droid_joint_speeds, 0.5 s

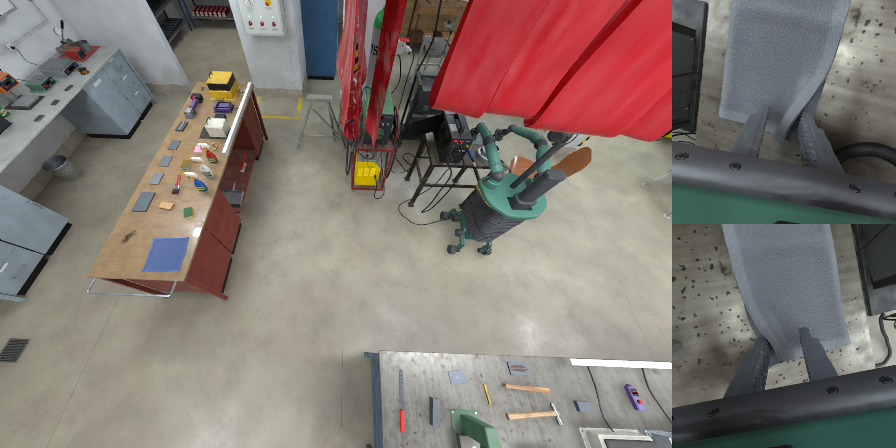R joints 10 67 47 52 -40 50 -67, 733 -41 42, 35 24 -91, 93 -1 35, 36. L joints 17 62 36 56 -32 50 -78, 734 180 42, 35 -10 -93, -94 0 -35, 36. Torso joints 532. Base. Camera -1297 1590 1745, 48 0 -88, 3 -100 2

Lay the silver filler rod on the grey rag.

[0.09, -0.18, 0.04, 0.14, 0.06, 0.07, 0.01, 0.68, 0.06, -0.18, 0.04, 0.10, 0.06, 0.08, -0.01, 0.68, 0.000, 0.000, 0.000, 0.000]
